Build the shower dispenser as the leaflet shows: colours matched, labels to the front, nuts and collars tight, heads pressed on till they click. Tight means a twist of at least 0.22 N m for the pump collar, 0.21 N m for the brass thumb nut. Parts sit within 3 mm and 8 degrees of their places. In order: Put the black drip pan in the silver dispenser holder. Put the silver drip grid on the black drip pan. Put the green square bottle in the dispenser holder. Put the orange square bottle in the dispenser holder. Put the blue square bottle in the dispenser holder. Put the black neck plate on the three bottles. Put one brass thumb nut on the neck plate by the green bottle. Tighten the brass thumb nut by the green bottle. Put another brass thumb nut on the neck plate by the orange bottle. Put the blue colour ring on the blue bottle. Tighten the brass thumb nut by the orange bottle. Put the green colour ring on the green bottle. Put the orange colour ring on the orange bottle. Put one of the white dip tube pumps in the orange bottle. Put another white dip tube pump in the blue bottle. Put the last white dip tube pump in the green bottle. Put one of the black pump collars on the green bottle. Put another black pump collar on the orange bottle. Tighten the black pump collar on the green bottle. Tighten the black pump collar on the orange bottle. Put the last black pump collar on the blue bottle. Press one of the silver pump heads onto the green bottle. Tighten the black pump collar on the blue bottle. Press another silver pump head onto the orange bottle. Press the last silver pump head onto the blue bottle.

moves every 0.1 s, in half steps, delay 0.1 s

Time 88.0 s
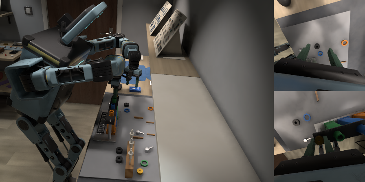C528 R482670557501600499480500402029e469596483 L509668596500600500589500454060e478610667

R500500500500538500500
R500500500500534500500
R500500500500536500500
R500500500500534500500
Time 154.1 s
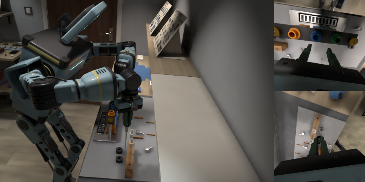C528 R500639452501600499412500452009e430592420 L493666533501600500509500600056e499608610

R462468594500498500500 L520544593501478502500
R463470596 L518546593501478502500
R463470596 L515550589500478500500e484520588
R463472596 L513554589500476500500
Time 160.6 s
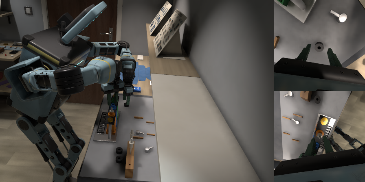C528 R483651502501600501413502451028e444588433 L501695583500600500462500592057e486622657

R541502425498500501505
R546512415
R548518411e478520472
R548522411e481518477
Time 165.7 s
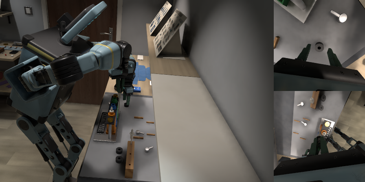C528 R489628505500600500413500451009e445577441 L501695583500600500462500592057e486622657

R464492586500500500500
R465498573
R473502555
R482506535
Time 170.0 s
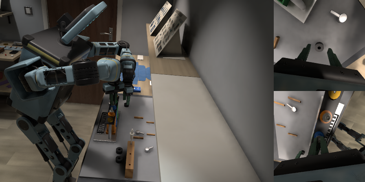C528 R481664524501600501412501452009e458587453 L501695583501600500462500592057e486622657

R500502500500500500513
hold
hold
R500488500
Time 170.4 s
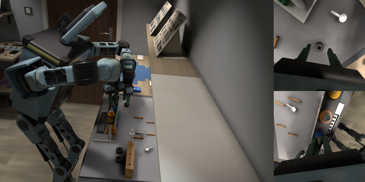C528 R481664524501600501412501452022e458587453 L501695583500600500462500592057e486622657

R500468500500498500500
R501452497
R501448494
R508456483500500500505
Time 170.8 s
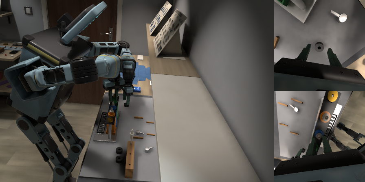C528 R481655523501600501413501451022e456583451 L501695583500600500462500592057e486622657

R518470468
R528484450500500500504
R538496432
R544506419498502501504
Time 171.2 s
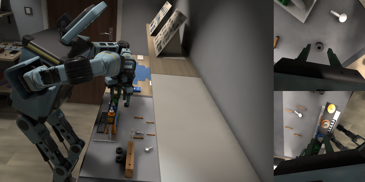C528 R487651513501600501413501451028e451584444 L501695583500600500462500592057e486622657

R547514412
R547518409
R547522409500500500500e478524462
R548522411e481518469
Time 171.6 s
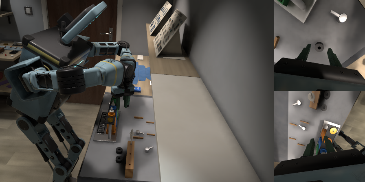C528 R497654493500600501413500451032e446589434 L501695583500600500462500592057e486622657

R548522411
R544522416500500500504
R539520426
R531516440
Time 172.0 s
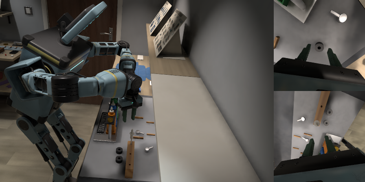C528 R507659474500600501413500451036e444594429 L501695583500600500462500592057e486622657

R523510457497502499500
R513506475
R506502491
R502500499500500500503
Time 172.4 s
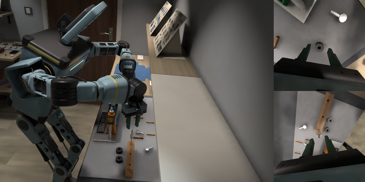C528 R510660468500600500412500452036e444596429 L501695583500600500462500592057e486622657

hold
R500500500499500498495
hold
hold
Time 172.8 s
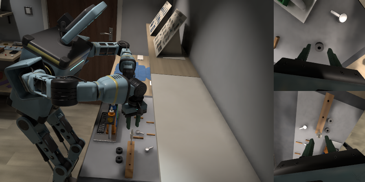C528 R510660468500600500412500452034e444596429 L501695583500600500462500592057e486622657

hold
R502512503
R501526506
R500534504
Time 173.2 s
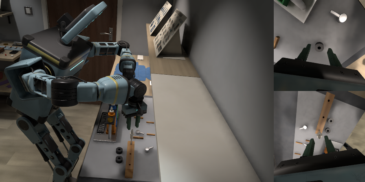C528 R510663469500600500412500452034e444597429 L501695583500600500462500592057e486622657

R501534502
R500528500
R499518498
hold
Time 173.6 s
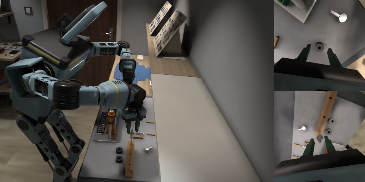C528 R510669469500600500412500452034e445600429 L501695583500600500462500592057e486622657

R500502500
R500500500500500500466
hold
hold
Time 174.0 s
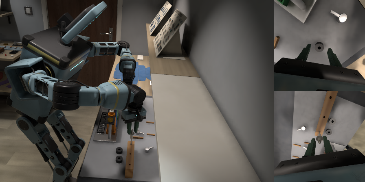C528 R510669469500600500412500452012e445600429 L501695583500600500462500592057e486622657

hold
hold
hold
R501480502500498500500
R502458503
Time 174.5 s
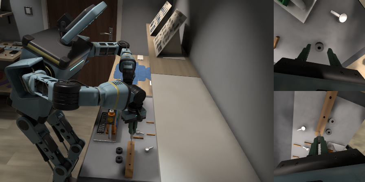C528 R510668469500600500412500452009e445599429 L501695583500600500462500592057e486622657

R501440502
R501432502e495466508
R496432505e492464505
R491438515e490470504
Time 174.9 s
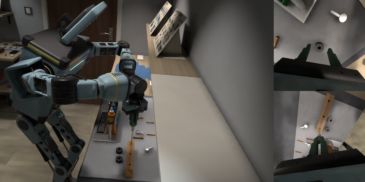C528 R510654469500600500413500451009e443593430 L501695583500600500462500592057e486622657

R482444532e495472508
R474448554e501468516
R468454574
R465458588
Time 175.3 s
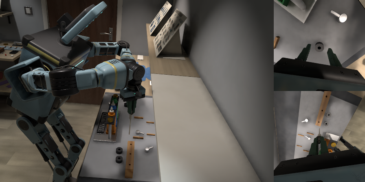C528 R505642481500600500413500451009e443586433 L501695583500600500462500592057e486622657

R464460593
R463466596
R466468597
R466470597
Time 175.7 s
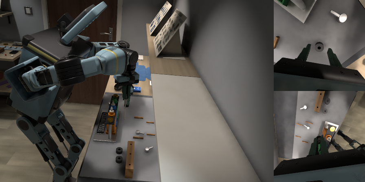C528 R497634502500600499413500451009e448579442 L501695583500600500462500592057e486622657

R464470598e517464558
R464474598
R461476597
R459482594
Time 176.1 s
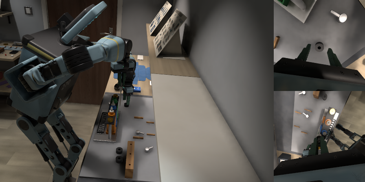C528 R489629523500600499413500451009e452572456 L501695583500600500462500592057e486622657

R461488585
R465496573
R474502554
R482506535
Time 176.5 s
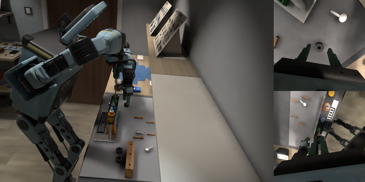C528 R482627540500600499413500451009e454569467 L501695583500600500462500592057e486622657

R490504518
hold
hold
hold
R503520498501500497500 L505510504501498502500
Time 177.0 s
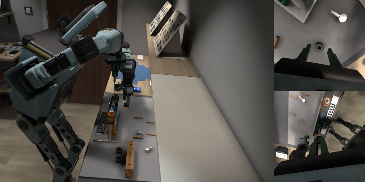C528 R481628542500600500413500451009e455569469 L501695583500600500462500592057e486622657

R505542497502500496500 L509520506501496502500
R503550498 L507528503
R502548499 L502526499
R500546500 L499522498
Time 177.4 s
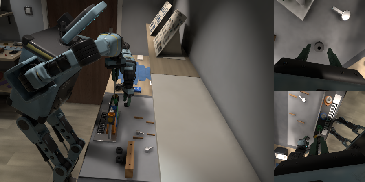C528 R481636542502600501413502451009e457573468 L502700584500600501460499592057e486624656

R500548500 L500514500500500500460
R501548502 L501508502500500500460
R500548500 L501502502500500500460
R500548500e508512505 L498500501500500500460
